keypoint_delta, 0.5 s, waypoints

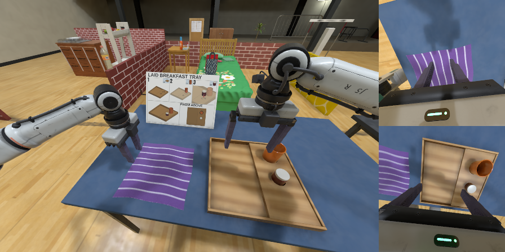R 196 331 273, 0 100 0, 99 0 -13, 128. L -227 432 316, 0 100 0, 19 0 98, 52. Base. Camera 513, 0 66 75, 100 0 0

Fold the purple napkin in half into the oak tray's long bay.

R421537499581500538417500463 L486499495499500500502500500 B500500500
